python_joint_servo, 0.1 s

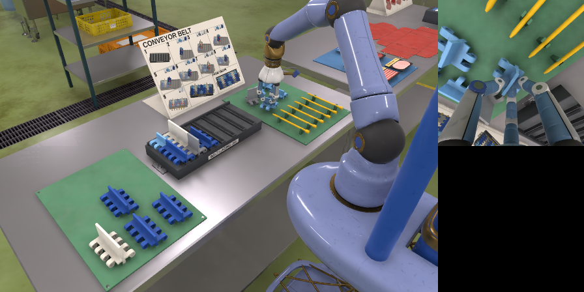R joints 33 43 15 85 -13 54 -119, 551 -214 44, 0 0 -100, -24 97 -1, 1, tips 0 -12 146, 5 5 145, -6 5 145. Torso joints 530. Base. Camera -137 717 725, 56 -54 -62, -69 -72 0
arm.servo_j([0.583, 0.751, 0.260, 1.477, -0.222, 0.938, -2.069])
arm.gripper.move(0.001)
arm.move_thumb(0.000, -0.012, 0.146)
arm.move_index(0.005, 0.005, 0.145)
arm.move_middle(-0.006, 0.005, 0.145)
torso.move(0.530)
base.move(0.000, 0.000, 0.000)

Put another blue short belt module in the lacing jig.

arm.servo_j([0.587, 0.717, 0.269, 1.458, -0.213, 0.991, -2.075])
arm.gripper.move(0.020)
arm.move_thumb(0.000, 0.011, 0.133)
arm.move_index(-0.019, -0.011, 0.125)
arm.move_middle(0.019, -0.011, 0.125)
